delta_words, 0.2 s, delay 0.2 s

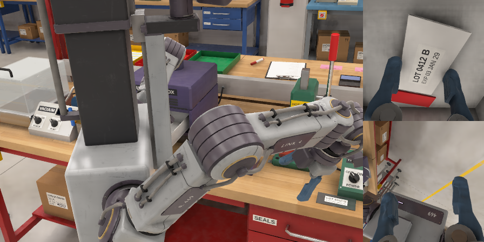R 210 479 669, -39 86 34, 25 45 -86, 72. L -164 732 1368, -14 98 12, -68 -1 -74, 55. Base. Camera 838, -2 45 89, 100 5 0

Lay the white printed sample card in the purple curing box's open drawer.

R right 0 L right 1 down 11 tipaway 0 open 15 B500500500
